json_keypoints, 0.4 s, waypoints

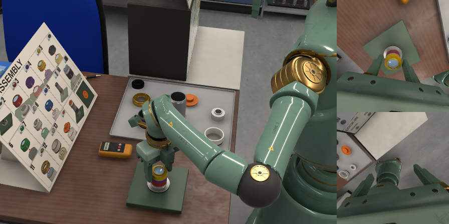R 380 -158 263, 0 0 -100, 0 -100 0, 110. L 354 487 75, 0 0 -100, -35 -94 0, 54. Base. Camera -87 1172 1032, 39 -63 -67, -84 -54 3
{"right": {"points": [380.5, -157.7, 383.0, 380.2, -92.8, 262.9, 380.3, -222.8, 263.0]}, "left": {"points": [353.9, 486.6, 195.0, 340.9, 451.7, 75.1, 366.8, 521.3, 75.0]}, "base": [0.0, 0.0, 0.000]}

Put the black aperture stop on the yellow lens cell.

{"right": {"points": [380.5, -157.6, 382.9, 380.2, -92.7, 262.9, 380.3, -222.7, 263.0]}, "left": {"points": [356.1, 485.5, 234.0, 343.1, 450.6, 114.1, 369.0, 520.2, 114.0]}, "base": [0.1, 0.0, 0.000]}
